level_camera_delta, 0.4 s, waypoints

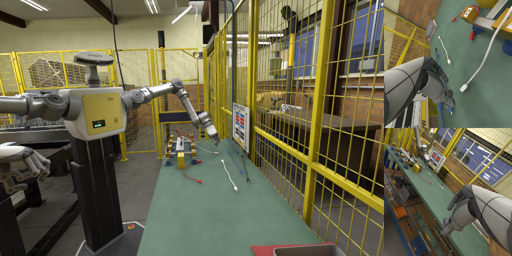R -430 241 468, 25 96 16, 81 -30 50, 12, tips 16 31 122, 18 71 124, 7 47 80, -11 43 72. L 161 447 1365, 39 92 4, -11 0 99, 12, tips 16 -31 122, 18 -71 123, 7 -47 80, -11 -43 71. Base. Camera 1369, -1 22 98, 100 4 0

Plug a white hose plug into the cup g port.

R500500500500500500499t500500500i500500500m500500500r500501499 L497570499500502498501t500501500i500501500m500500500r500500500 B500500500
